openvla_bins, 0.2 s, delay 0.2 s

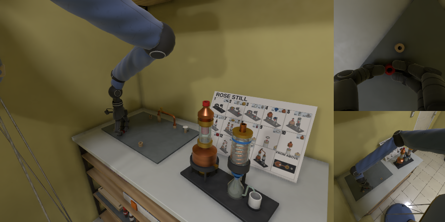R -272 134 1080, 6 92 39, 11 -40 91, 14, tips 0 -21 158, 15 16 160, -15 15 159. Base. Camera 535, -5 -92 -38

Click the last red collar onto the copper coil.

128 123 126 128 128 128 0 128 129 128 128 127 128 128 128 128 128 128 128
